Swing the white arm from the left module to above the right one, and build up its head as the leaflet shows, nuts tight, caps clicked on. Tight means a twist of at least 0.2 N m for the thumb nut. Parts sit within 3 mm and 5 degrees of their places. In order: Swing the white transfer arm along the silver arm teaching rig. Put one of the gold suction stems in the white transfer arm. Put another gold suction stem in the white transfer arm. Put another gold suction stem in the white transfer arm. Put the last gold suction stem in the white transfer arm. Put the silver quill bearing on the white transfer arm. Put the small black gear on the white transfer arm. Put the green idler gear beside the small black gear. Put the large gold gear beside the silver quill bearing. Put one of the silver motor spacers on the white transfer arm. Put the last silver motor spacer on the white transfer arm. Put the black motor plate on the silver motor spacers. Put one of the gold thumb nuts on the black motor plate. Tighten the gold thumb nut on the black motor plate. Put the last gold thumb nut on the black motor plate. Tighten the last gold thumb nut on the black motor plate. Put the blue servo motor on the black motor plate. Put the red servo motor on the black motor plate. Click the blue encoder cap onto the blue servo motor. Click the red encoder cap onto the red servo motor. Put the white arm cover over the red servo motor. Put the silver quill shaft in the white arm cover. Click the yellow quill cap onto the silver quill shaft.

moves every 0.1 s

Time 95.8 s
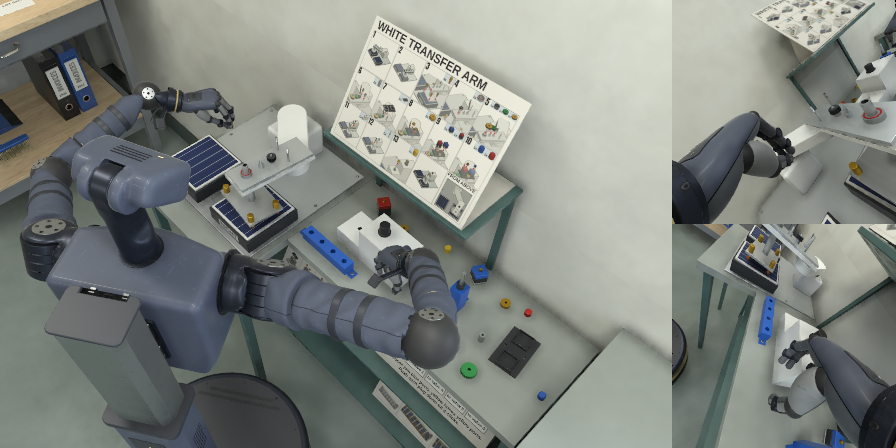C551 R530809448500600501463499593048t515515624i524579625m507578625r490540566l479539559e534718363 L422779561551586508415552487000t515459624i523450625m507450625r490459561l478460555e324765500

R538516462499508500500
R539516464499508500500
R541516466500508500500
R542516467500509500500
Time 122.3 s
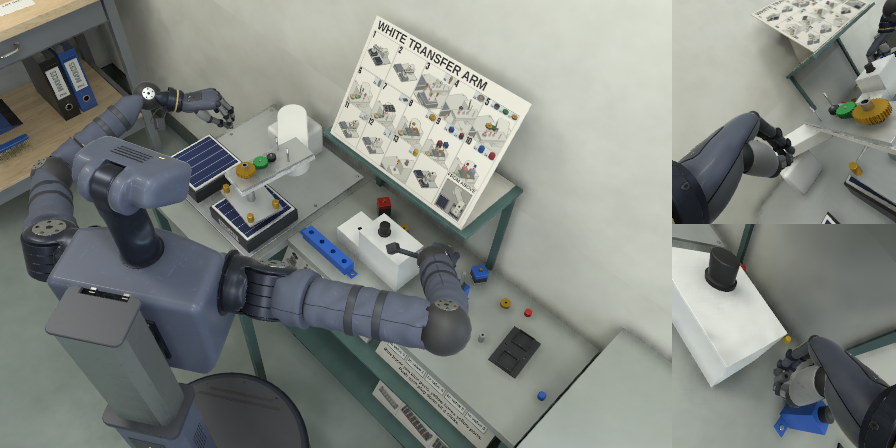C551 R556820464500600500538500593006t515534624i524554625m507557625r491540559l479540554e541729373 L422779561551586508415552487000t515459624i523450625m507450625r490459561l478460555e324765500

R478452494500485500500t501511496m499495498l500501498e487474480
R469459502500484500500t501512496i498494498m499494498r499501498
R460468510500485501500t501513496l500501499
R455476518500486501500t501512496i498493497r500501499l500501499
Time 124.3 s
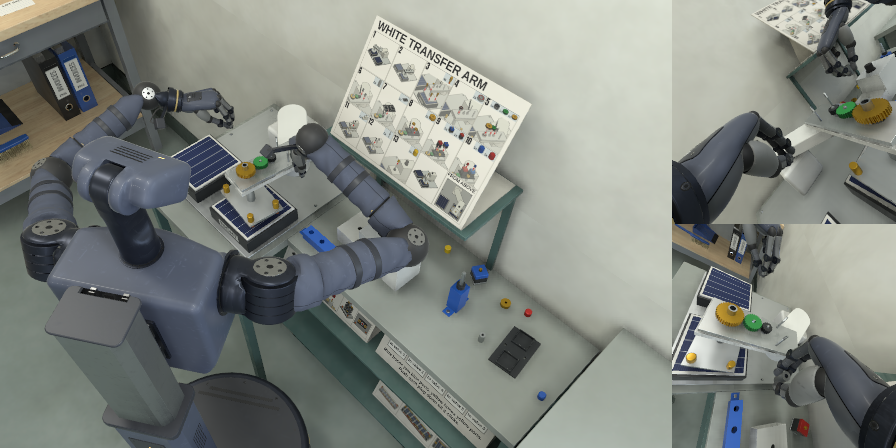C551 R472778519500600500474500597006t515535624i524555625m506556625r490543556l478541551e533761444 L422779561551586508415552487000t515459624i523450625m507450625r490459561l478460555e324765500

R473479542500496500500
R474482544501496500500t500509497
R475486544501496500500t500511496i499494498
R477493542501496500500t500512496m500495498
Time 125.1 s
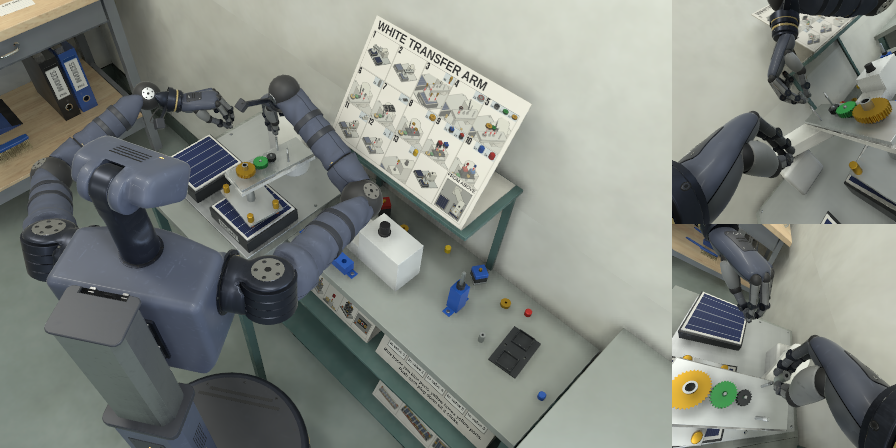C551 R455773548501600499466501594005t515535624i524554625m506557625r490543556l478541551e511756469 L422780561551586508415552487000t515459624i523450625m507450625r490459561l478460555e324765500

Rt501508497i499496498m500496498
Ri499495498
hold
hold
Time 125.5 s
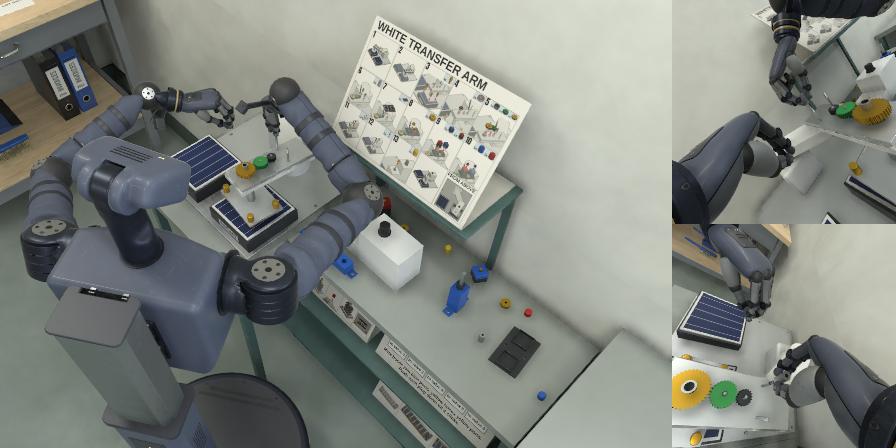C551 R455773548500600500466500594006t515535624i524555625m507557625r490543556l478541551e511757468 L422779561551586508415552487000t515459624i523450625m507450625r490459561l478460555e324765500

R501502499501500502500
R502503499502500504500
R502504499502500505500
R501503499501499505500
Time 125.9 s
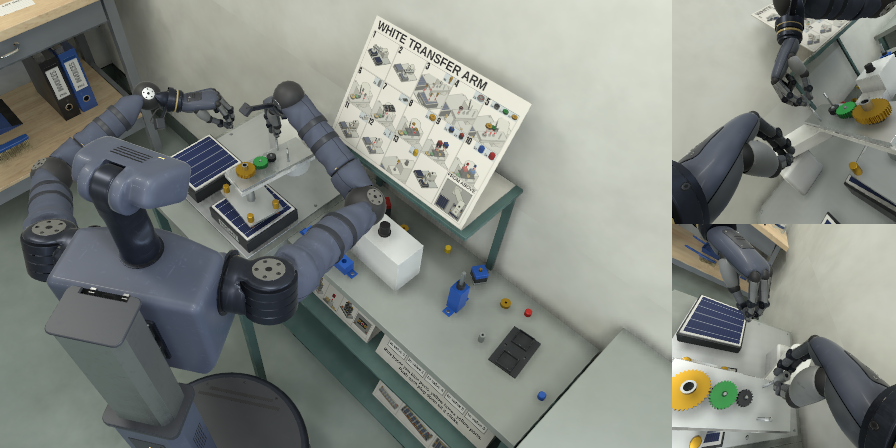C551 R456774548496600502466496594006t515535624i524555625m507557625r490543556l478541551e513759467 L422779561551586508415552487000t515459624i523450625m507450625r490459561l478460555e324765500

R501503500e505500496
R501503500e503499498
R500502500
R499502500
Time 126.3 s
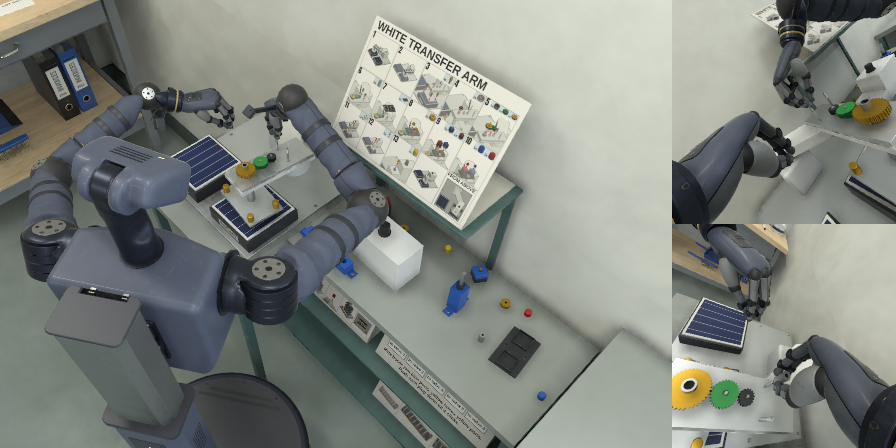C551 R456776548493600502465495594006t515535624i524555625m507557625r490543556l478541551e514760466 L422779561551586508415552487000t515459624i523450625m507450625r490459561l478460555e324765500

R500502500
R500504499
R500504500
R500504500
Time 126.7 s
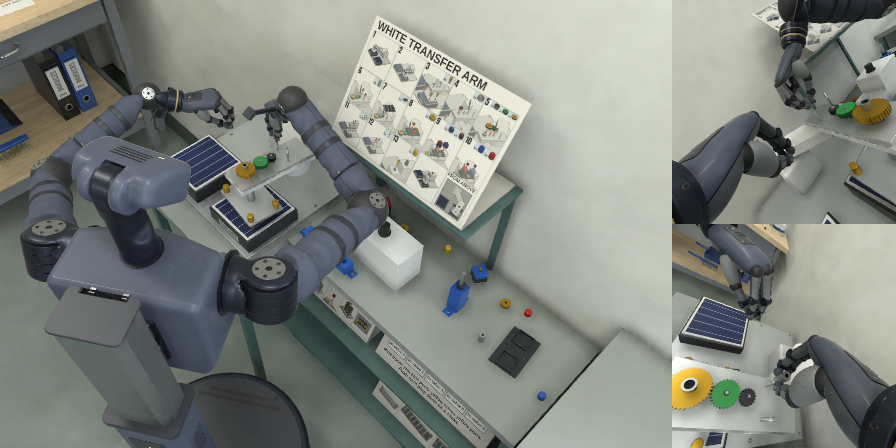C551 R456777548493600502465495594006t515535624i524555625m507557625r490543556l478541551e514760465 L422779561551586508415552487000t515459624i523450625m507450625r490459561l478460555e324765500

hold
hold
hold
R500508500
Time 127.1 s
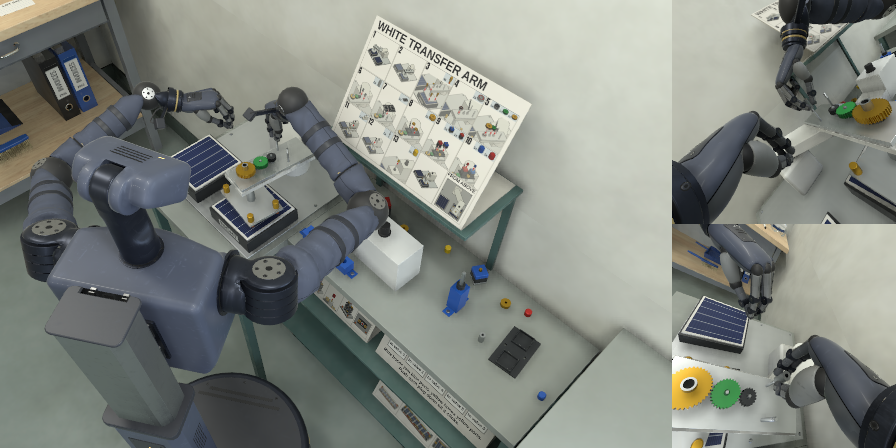C551 R456778548493600502465495594006t515535624i524555625m507557625r490543556l478541551e514761465 L422779561551586508415552487000t515459624i523450625m507450625r490459561l478460555e324765500

R500517500
R500521500
R500520500
R500517499
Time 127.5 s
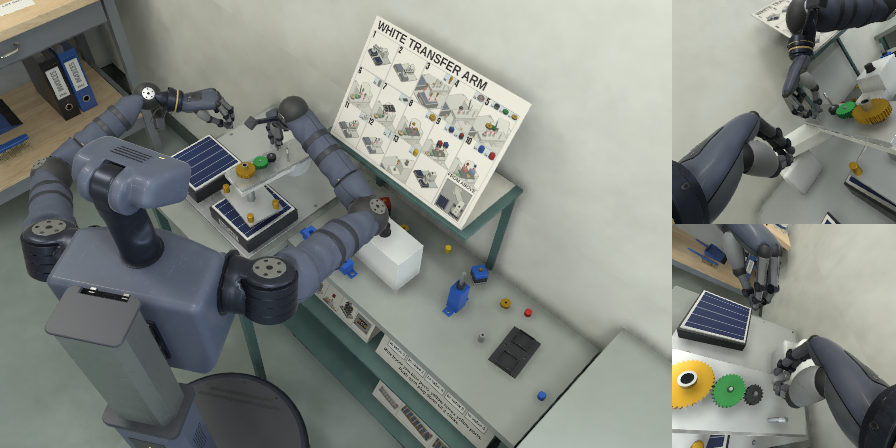C551 R456786548493600502465495594006t515535624i524555625m507556625r490543556l478541551e514765464 L422779561551586508415552487000t515459624i523450625m507450625r490459561l478460555e324765500

R500513499
R500506500
hold
hold
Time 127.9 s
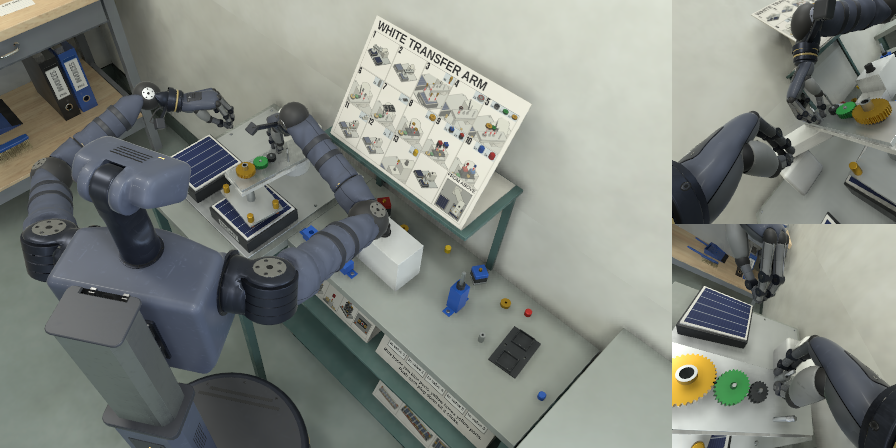C551 R456789548493600503465495594006t515535624i524555625m507557625r490543556l478541551e514766463 L422779561551586508415552487000t515459624i523450625m507450625r490459561l478460555e324765500

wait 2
R500501499
hold
Rt502508498i499496499m499495498
hold
R500501500
Rt501510497i498494498m500495498
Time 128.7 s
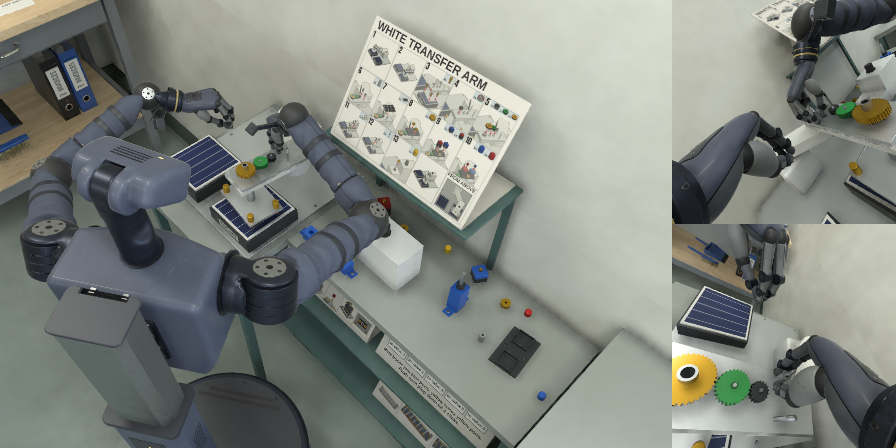C551 R456789548493600503465495594006t516535624i524555626m506556625r490543556l478541551e514767463 L422779560551586508415552487000t515459624i523450625m507450625r490459561l478460555e324765500

Rt501505499i499497499m500497499
Rt499500500i501500500m500501500
Rt500498500i500502500m500502500
Rt500497500i500503500m500503500
R500493500t500496500i500504500m500504500
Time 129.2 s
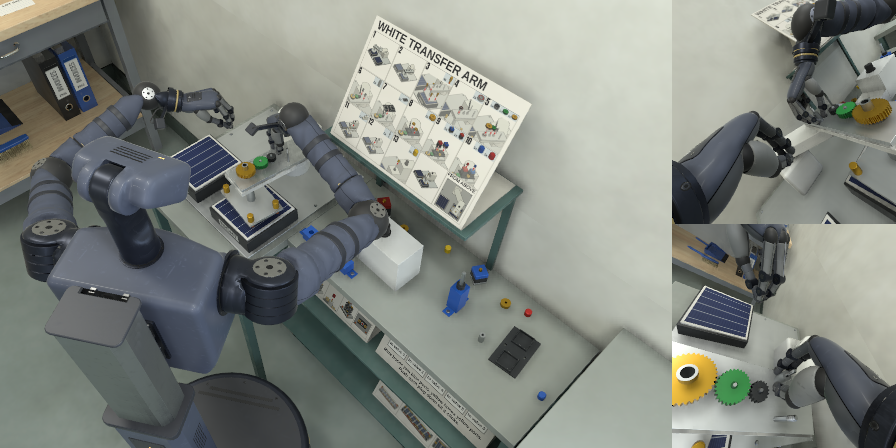C551 R456789548493600502465495594010t515533624i524557626m506558625r490543556l478541551e514767463 L422779561551586508415552487000t515459624i523450625m507450625r490459561l478460555e324765500

R500480500t500494500i500509500m500506500r500499502l500499501
R501465497m500506500r500498504l500500503
R504454493t500498500l500499503
R511460481500501499500r500499506l501498506
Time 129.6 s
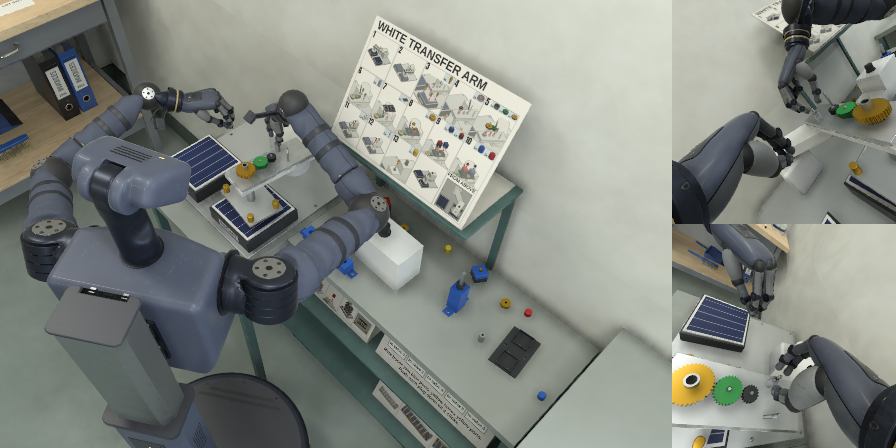C551 R457776546493600503465495594023t515528624i524565626m506565625r490541559l478541553e515761465 L422779561551586508415552487000t515459624i523450625m507450625r490459561l478460555e324765500

R520479466r500499505
R526499455r500499504l500499504e534501468
R528512452l500500502
R528518453499500500500r500500502
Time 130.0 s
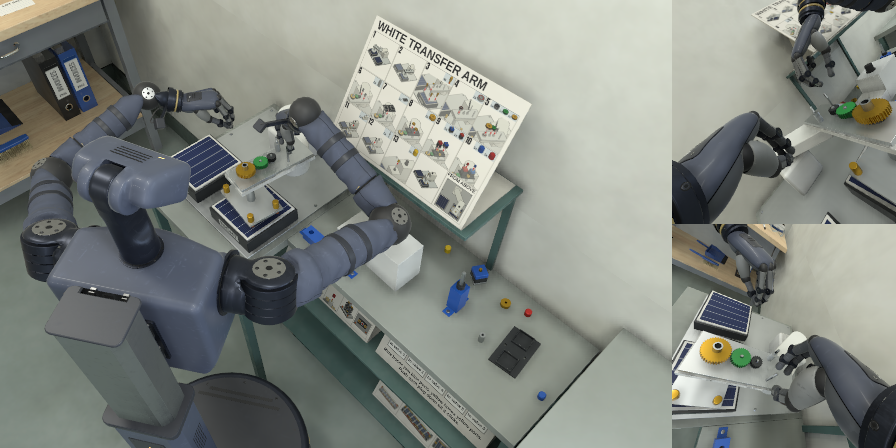C551 R466773529494600503466495594023t515528624i524566626m506565625r490540564l478539559e527760452 L422779561551586508415552487000t515459624i523450625m507450625r490459561l478460555e324765500

R527521454
R528522456499500499500
R531522457499501499500
R535521459
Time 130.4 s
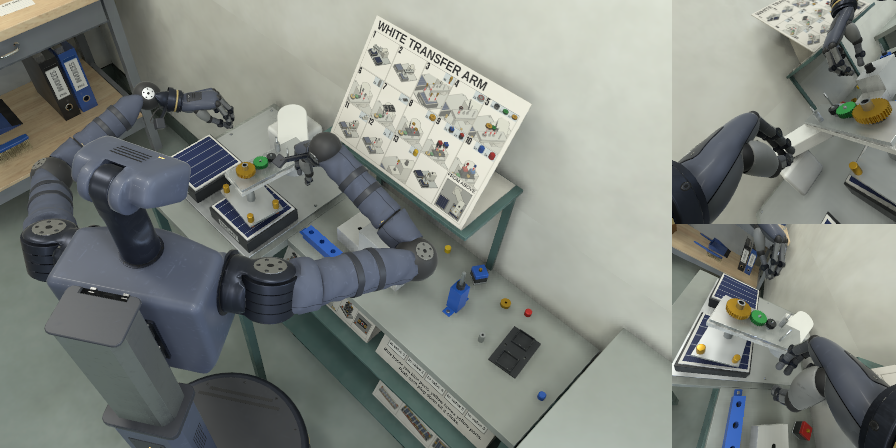C551 R478782510496600503467496594023t515528624i524566626m506565625r490540566l479539559e539763430 L422779561551586508415552487000t515459624i523450625m507450625r490459561l478460555e324765500

R538520462499501500500
R540518464499501500500
R542516466499502500500
R544514467
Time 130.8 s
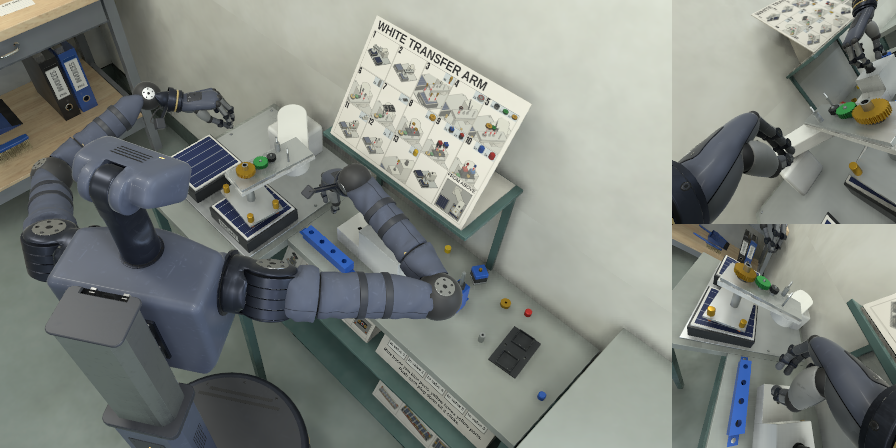C551 R495790494496600502469497595023t515528624i524566626m506565625r490540566l479539559e546754402 L422779561551586508415552487000t515459624i523450625m507450625r490459561l478460555e324765500

R544513467500502500500
R543512465500504499500
R542511463499504499500
R540511462499504500500e484455460
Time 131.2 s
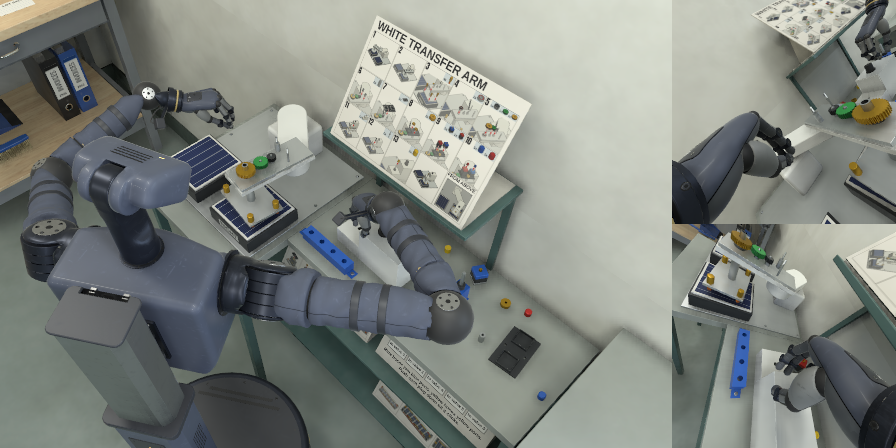C551 R514795479497600502473497596023t515528624i524566626m506565625r490540566l479539559e544732380 L422779560551586508415552487000t515459624i523450625m507450625r490459561l478460555e324765500

R540511461500505500500e481463464
R540511461500505500500e481472468
R539512461499505500500e483483471
R539514462499505500500
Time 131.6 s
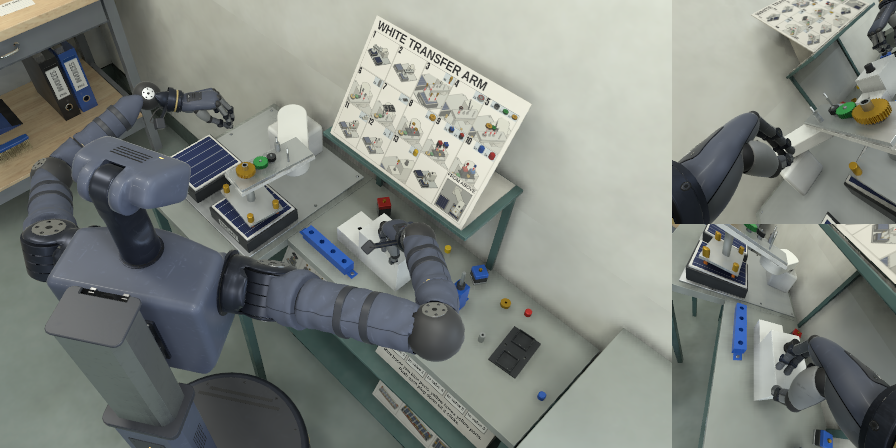C551 R530800462497600502481497598023t515528624i524566626m506565625r490540566l479539559e536719365 L422779561551586508415552487000t515459624i523450625m507450625r490459561l478460555e324765500

R540515463500505499500
R541517464500506499500
R541518465499506499500
R541520467499506499500
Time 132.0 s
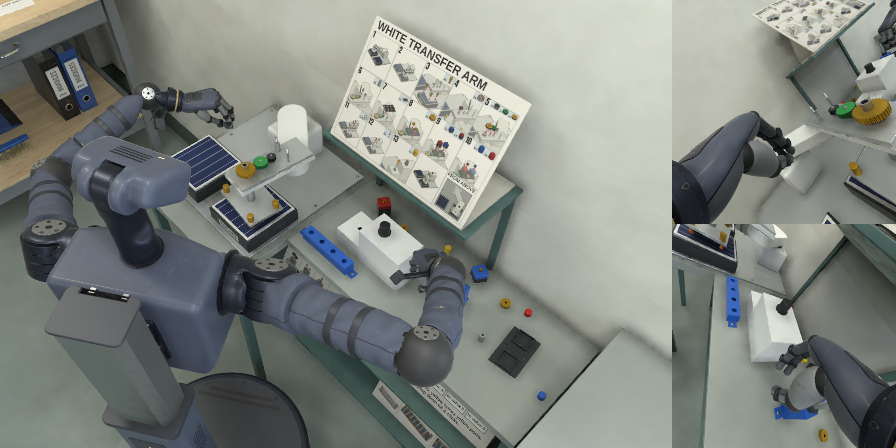C551 R548807446498600502490497599023t515528624i524566626m506565625r490540566l479539559e531722356 L422779560551586508415552487000t515459624i523450625m507450625r490459561l478460555e324765500

R542522469499506499500
R544522472499506499500
R545522476499506499500
R547522479499506499500
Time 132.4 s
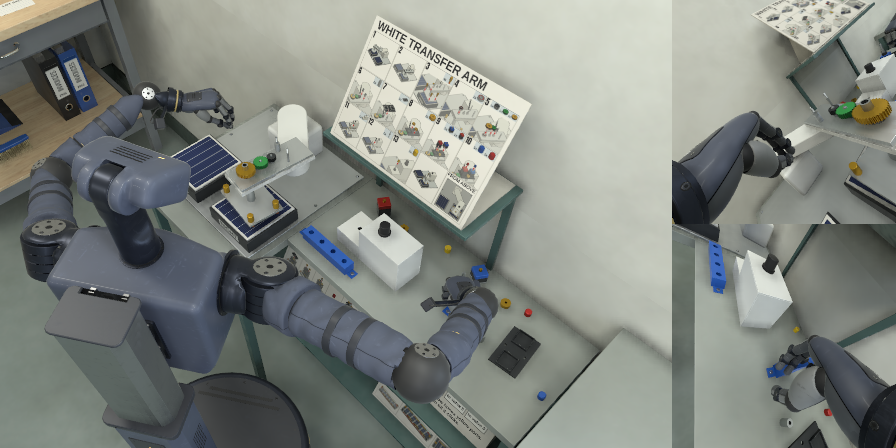C551 R566817433499600502499498600023t515528624i524566626m506565625r490540566l479539559e530729353 L422779560551586508415552487000t515459624i523450625m507450625r490459561l478460555e324765500

R548522482499507499500
R544522485499506499500
R533523489499505499500
R520518494499503499500
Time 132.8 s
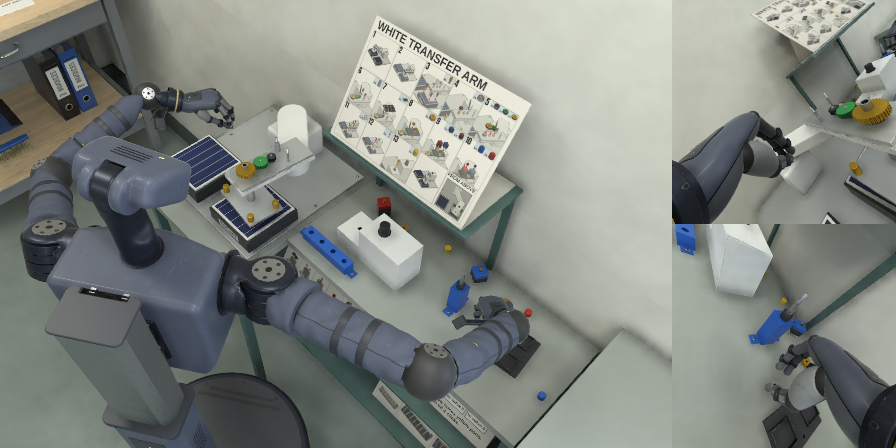C551 R584826426499600501507499600023t515528624i524566626m506565625r490540566l479539559e535738358 L422779560551586508415552487000t515459624i523450625m507450625r490459561l478460555e324765500

R508508498
hold
hold
hold
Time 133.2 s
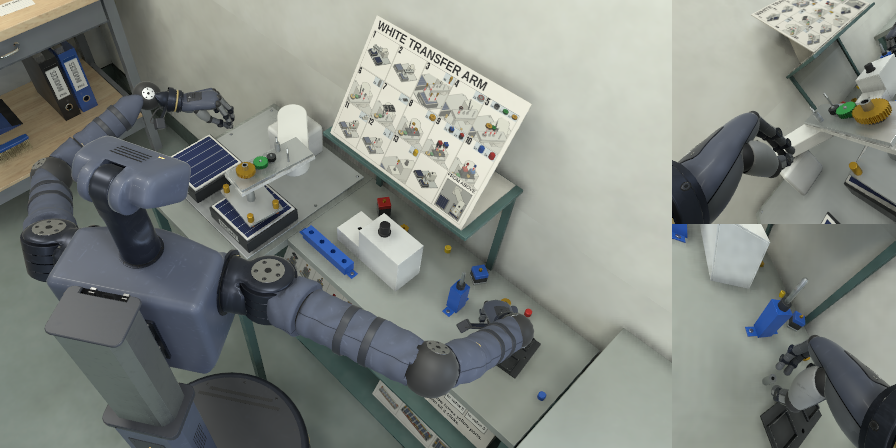C551 R586828426500600500508500600023t515528624i524566626m506565625r490540566l479539559e536739359 L422779561551586508415552487000t515459624i523450625m507450625r490459561l478460555e324765500

R497509500
R495517501
R496519501e502510502
R498517501t500503501i500494500m500497501
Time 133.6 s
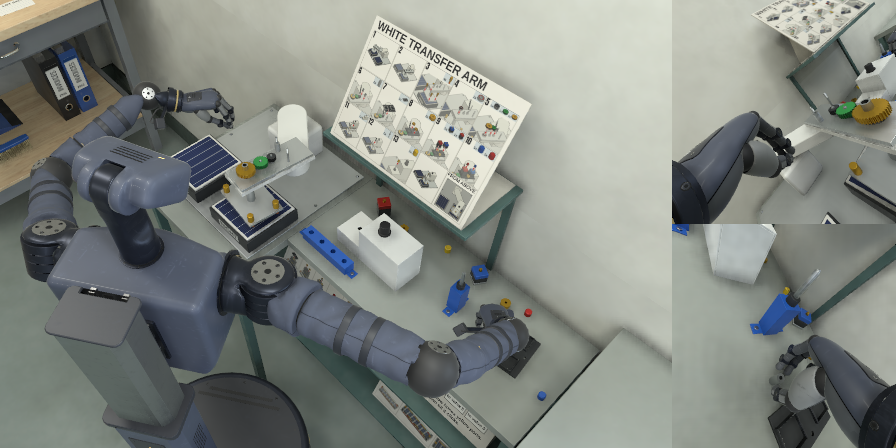C551 R585834426500600500508500600023t515528624i524566626m506565625r490540566l479539559e536741360 L422779561551586508415552487000t515459624i523450625m507450625r490459561l478460555e324765500

R499510500m500496501
R500503500t500504500i500493499m500495500
Rt500506500i499493500m500494500
Rt500506500m500494500
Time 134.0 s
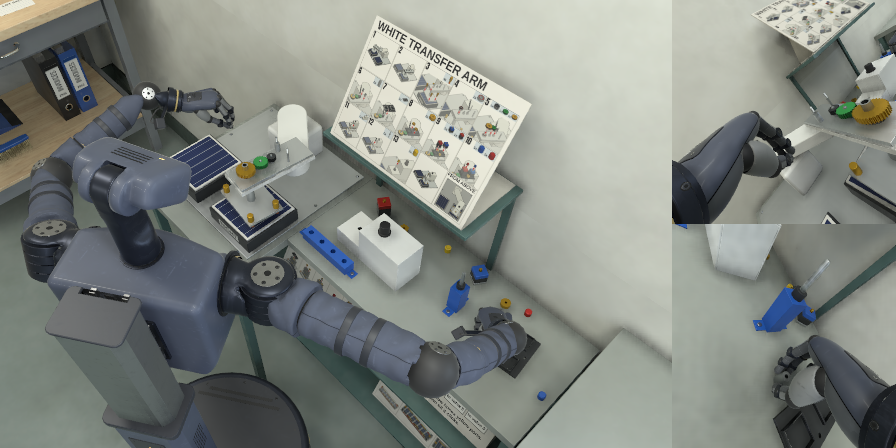C551 R585837426500600500508500600012t515532625i524558626m506560625r490540566l479539559e537743361 L422779560551586508415552487000t515459624i523450625m507450625r490459561l478460555e324766500

Ri500494500m500495500
Rt500502499i500497499m500499499
Rt500508497i499496498m500497498r500500499
Rt501514495i498494497m500495497r500500497l501500498
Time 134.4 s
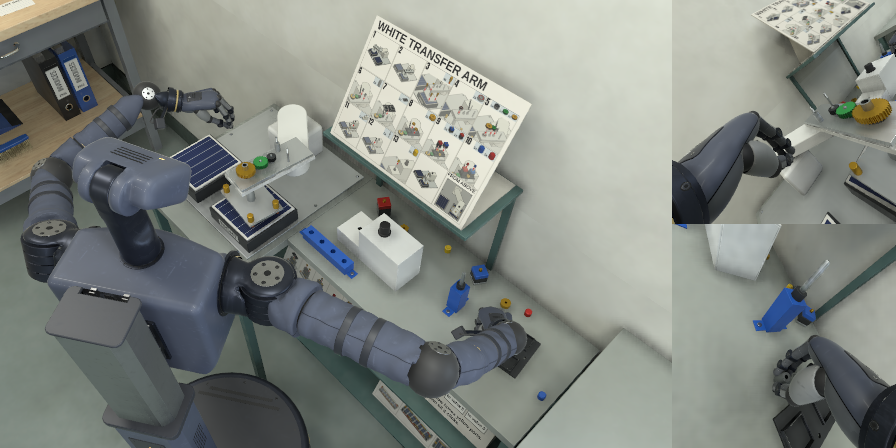C551 R585837426500600500508500600007t515534625i524555626m506557625r490540566l479539559e537743361 L422779561551586508415552487000t515459624i523450625m507450625r490459561l478460555e324766500

Rt502516495i498493497m500494497
Rt502514495m500493497r500500497l501500497
Ri498492497r500500497
Rl500500497
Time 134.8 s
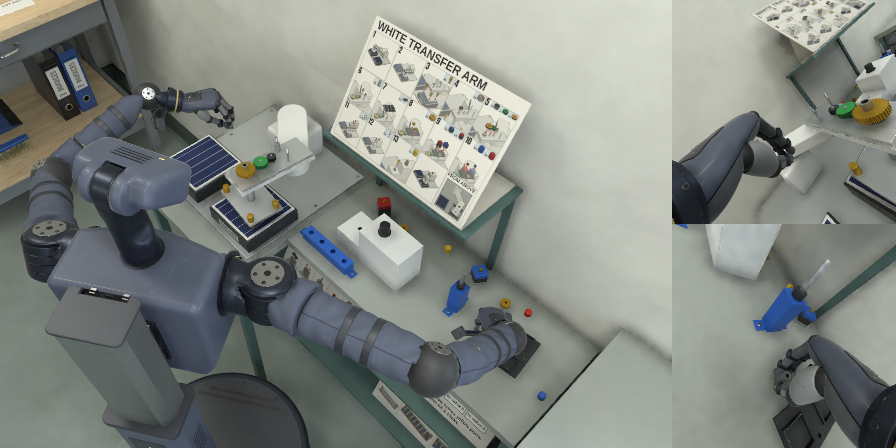C551 R585837426500600500508500600005t515536624i524555625m507557625r490540562l479539556e537743361 L422779561551586508415552487000t515459624i523450625m507450625r490459561l478460555e324766500

Rr500500497
R500499500
Rt503513496r500501497l500501498
hold
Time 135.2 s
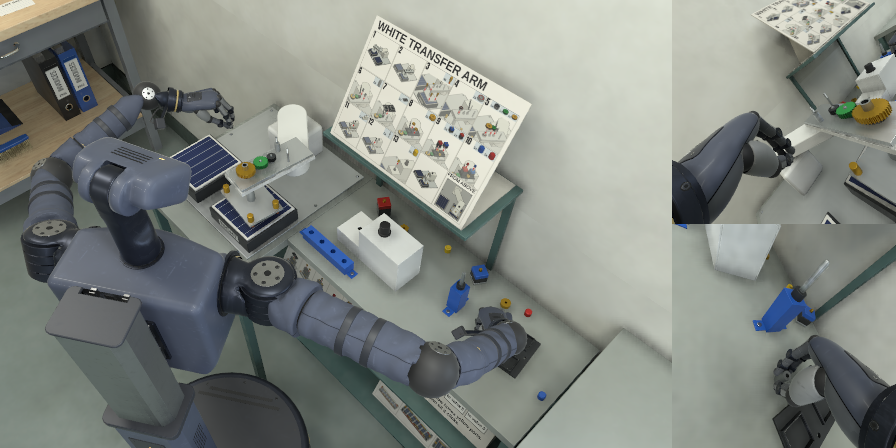C551 R585837426500600500508500600005t515536624i524555625m507557625r491540559l479539554e537743361 L422779561551586508415552487000t515459624i523450625m507450625r490459561l478460555e324766500

R500500500
Rr499501499l500501499
R497492501
R492478502
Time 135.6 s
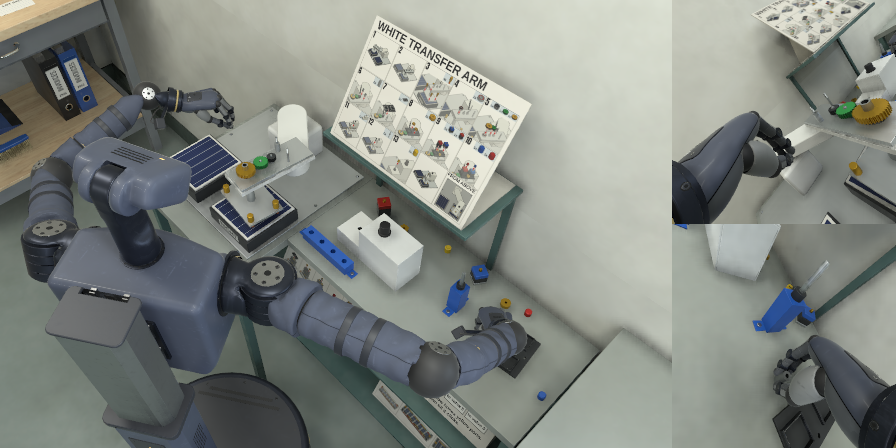C551 R585836426500600500508500600005t515535624i524555625m507557625r490541557l478541552e536742361 L423779561551586508415552487000t515459624i523450625m507450625r490459561l478460555e324766500

R481469505500499500500r500501499l500501499
R467467510500498500500
R458469515500497500500
R456472519500497500500
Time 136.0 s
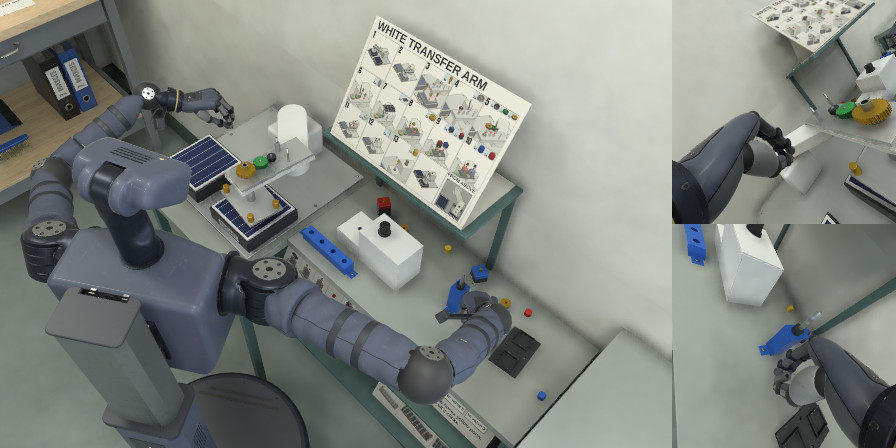C551 R572822430500600500506500600005t515535624i524555625m507557625r490542556l478542551e532732354 L422779560551586508415552487000t515459624i523450625m507450625r490459561l478460555e324766500

R457474523500497500500
R458475526500497501500
R459476528500497501500
R460476530500496500500
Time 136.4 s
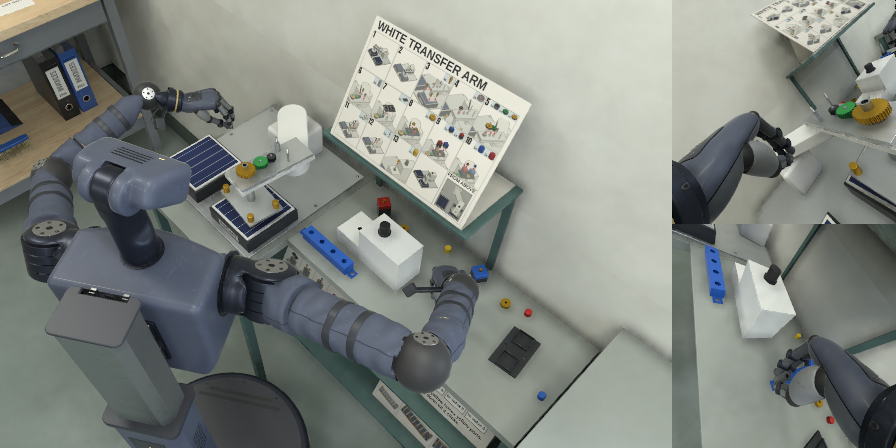C551 R554811441500600500501500600005t515535624i524555625m507557625r490542556l478542551e530721356 L422779560551586508415552487000t515459624i523450625m507450625r490459561l478460555e324766500

R461477533500496500500
R462479535500496501500
R463482536501496501500
R463485538501496501500
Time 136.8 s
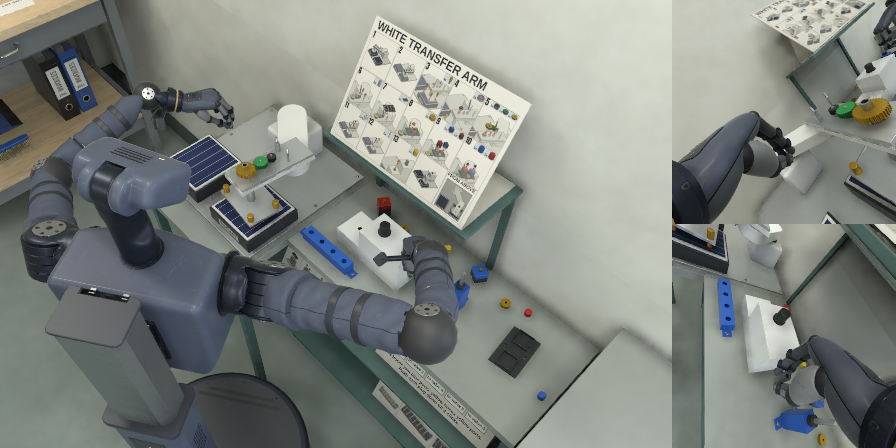C551 R538802456501600500495500600005t515535624i524555625m507557625r490542556l478542551e533714364 L422779561551586508415552487000t515459624i523450625m507450625r490459561l478460555e324766500

R463487540500496500500
R464489541500496500500
R464491542501497501500
R464493541501498501500
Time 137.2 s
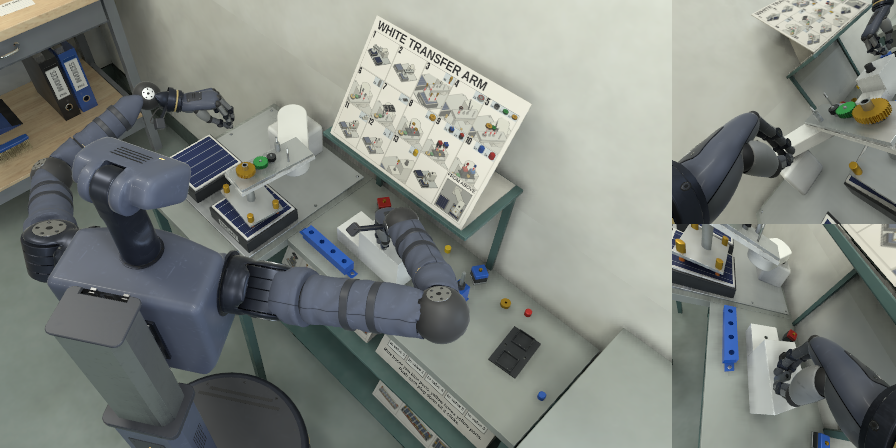C551 R523798474500600500489500599005t515535624i524555625m507557625r490542556l478542551e541723377 L422779561551586508415552487000t515459624i523450625m507450625r490459561l478460555e324766500

R463494539500499500500
R461493538e513571544
R459492537501501500500
R457491535501503500500
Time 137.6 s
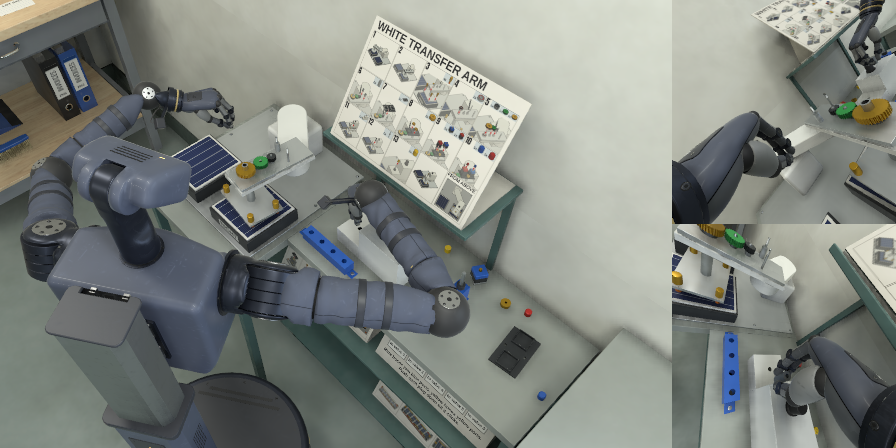C551 R507795491500600500489500599005t515535624i524555625m507557625r490542556l478542551e546751395 L423779561551586508415552487000t515459624i523450625m507450625r490459561l478460555e324765500

R456491533500503500500
R455489532500503499500t503514496r500501499
R455488531500503499500
R456485531500504500500
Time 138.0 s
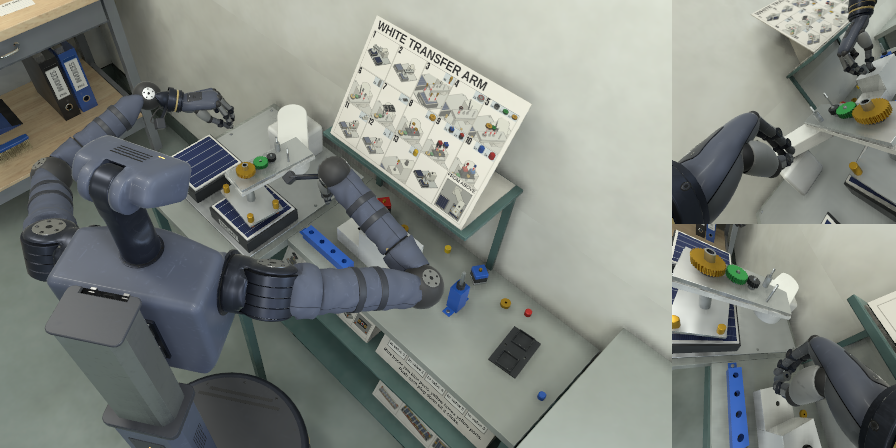C551 R488790505500600500494500600005t515535624i524555625m507557625r490543556l478542551e539770424 L422779561551586508415552487000t515459624i523450625m507450625r490459561l478460555e324765500

R459481532500504500500
R463477534500505500500
R467474536500506500500
R472472538501508499500
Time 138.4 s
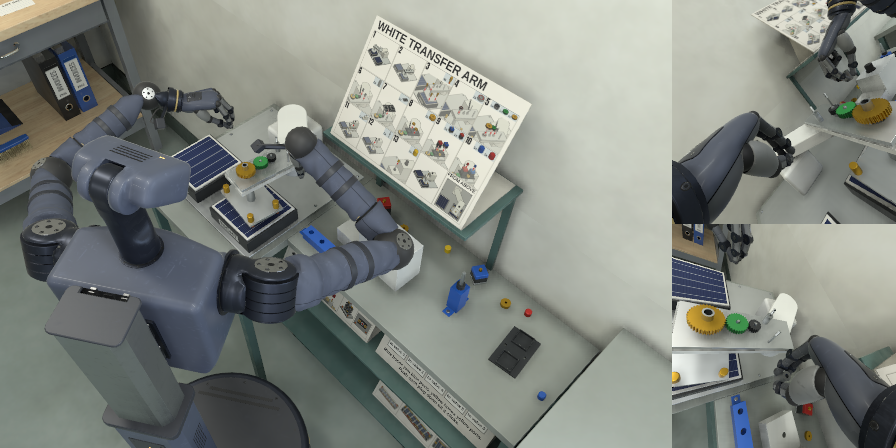C551 R472781520500600499502501600005t516536624i524555625m507557625r490543556l478542551e526771449 L422779561551586508415552487000t515459624i523450625m507450625r490459561l478460555e324765500

R476473538501509499500
R480476536501509500500
R486486528501507500500e479485523
R494500514
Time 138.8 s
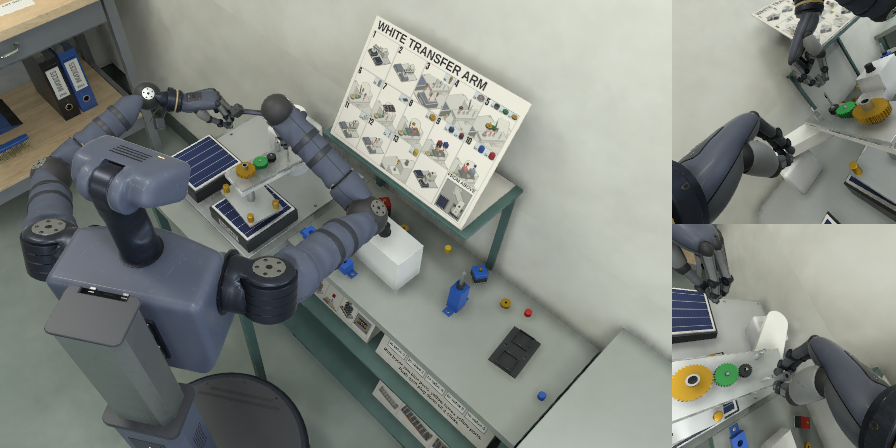C551 R464771535500600500514500599005t516536624i524555625m507557625r490543556l478542551e513763465 L422779561551586508415552487000t515459624i523450625m507450625r490459561l478460555e324765500

R499506504
R501504500
hold
hold
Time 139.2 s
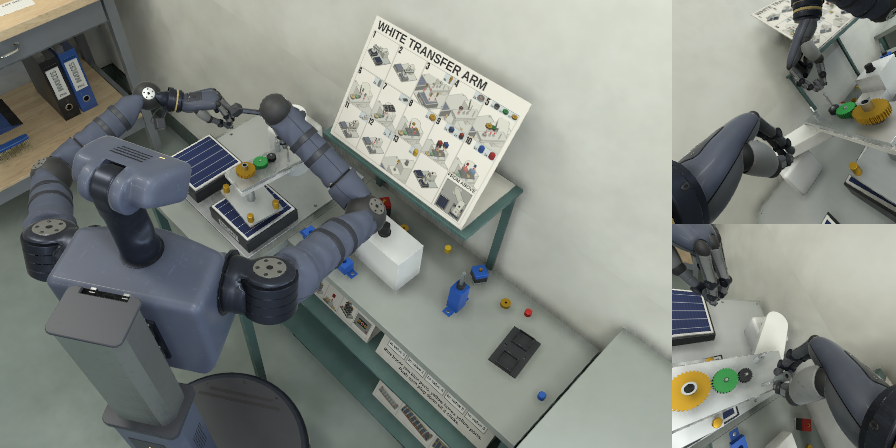C551 R463773536501600500515500599005t516536624i524555625m507557625r490543556l478542551e513764465 L422779560551586508415552487000t515459624i523450625m507450625r490459561l478460555e324765500

hold
hold
R501504500502500501500
R501507500503500501500
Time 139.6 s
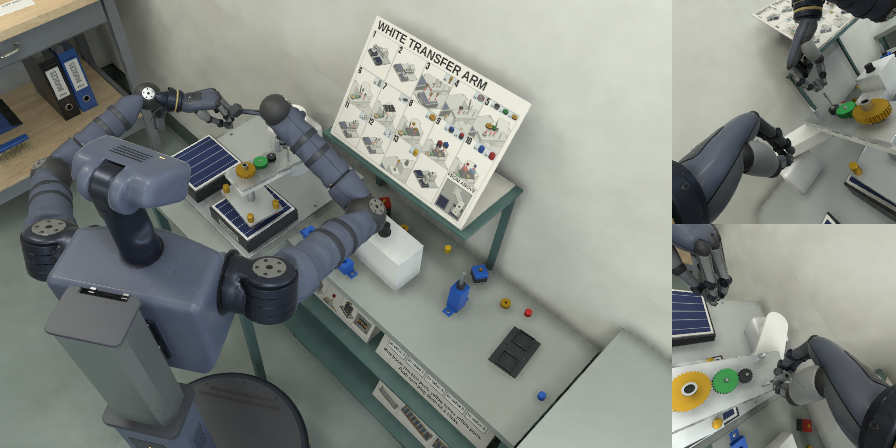C551 R463774537500600502514498599005t516536624i524555625m507557625r490543556l478542551e513765465 L422779561551586508415552487000t515459624i523450625m507450625r490459561l478460555e324765500

R501506500
hold
R500502500
R500502500
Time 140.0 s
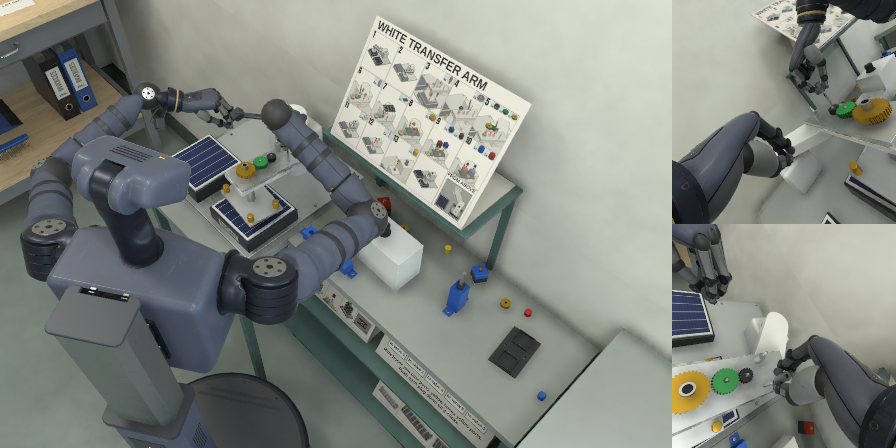C551 R464776537500600503515497599005t516536624i524555625m507557625r490543556l478542551e514766463 L422779561551586508415552487000t515459624i523450625m507450625r490459561l478460555e324765500

R500503500
R500504500
R500504499
R500503499
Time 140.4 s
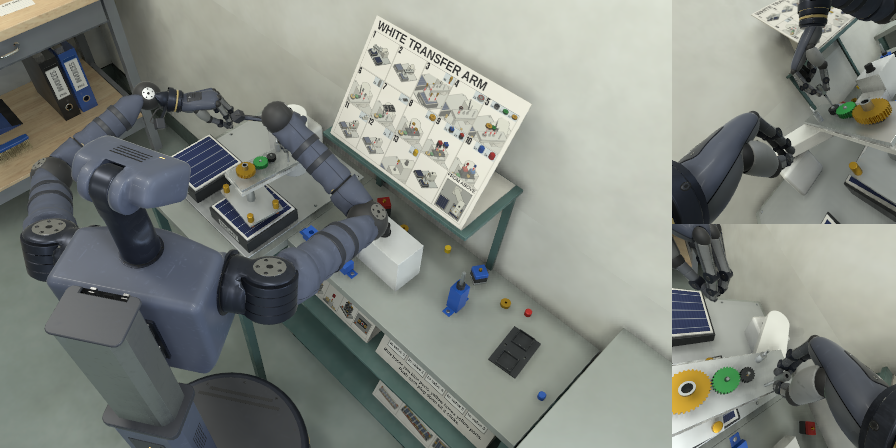C551 R464777537500600503514497599005t516536624i524555625m507557625r490543556l478542551e514767463 L422779561551586508415552487000t515459624i523450625m507450625r490459561l478460555e324765500

R500502500
hold
hold
hold
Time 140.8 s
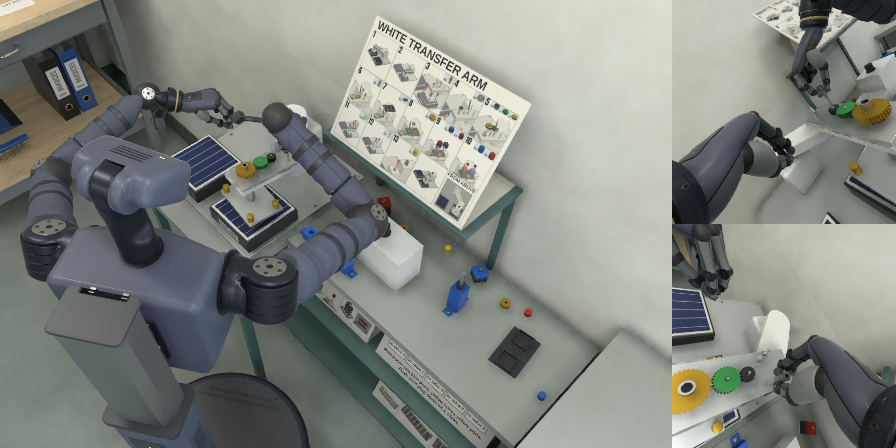C551 R464778537500600503515497599005t516536624i524555625m507557625r490543556l478542551e514767463 L422779561551586508415552487000t515459624i523450625m507450625r490459561l478460555e324765500

R499508499
R499517499
R500521500
R500522500
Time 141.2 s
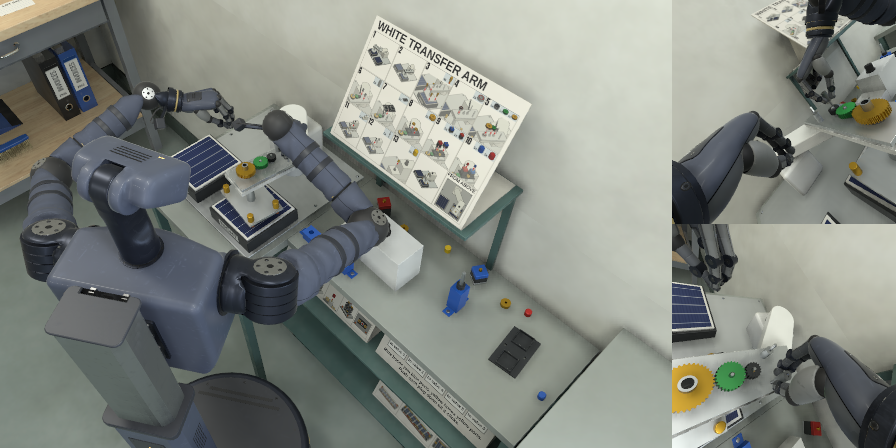C551 R464784537500600503514497599005t516536624i524555625m507557625r490543556l478542551e514770461 L422779560551586508415552487000t515459624i523450625m507450625r490459561l478460555e324765500

R500518500
R500512500
R500506499
hold
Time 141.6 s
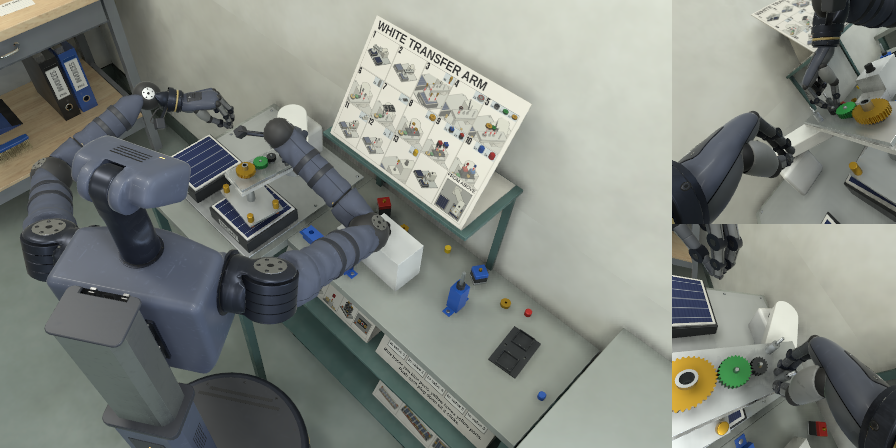C551 R464789537500600503515497599005t516536624i524555625m507557625r490543556l478542551e514773459 L422779561551586508415552487000t515459624i523450625m507450625r490459561l478460555e324765500

hold
R500500500t502511496i499495498m499495497
Rt501504499i500498499m500498499
Rt500499500i500501500m500501500
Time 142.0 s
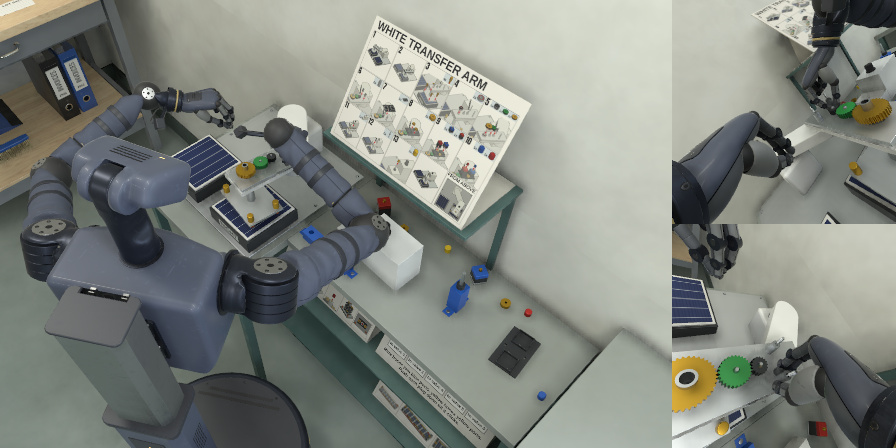C551 R464789537500600503514497599006t516535624i524556626m506557625r490543556l478542551e514773459 L422779561551586508415552487000t515459624i523450625m507450625r490459561l478460555e324765500

R500498500t500498500i500502500m501502500
R500489500t500497500i500503500m500503500
R500479500t500496500i500504500m500504500
R500471500t499494500i499508500m500506500r500498504l500498504
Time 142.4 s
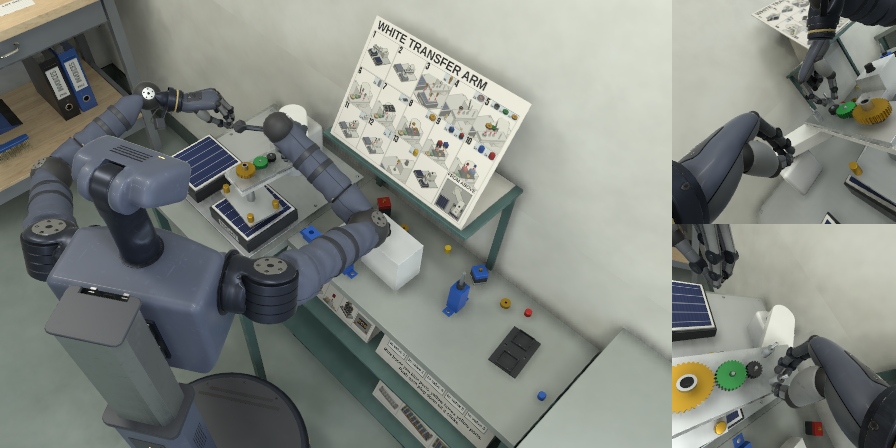C551 R464783537500600503514497599014t516531625i524560626m507561625r490543556l478542551e514771461 L422779561551586508415552487000t515459624i523450625m507450625r490459561l478460555e324765500

R500469500t499497500i499506500r500499503l500499503
R499472500r500498506l501498506e499483508
R500477500i500501500l500500503
R500487500l500500503
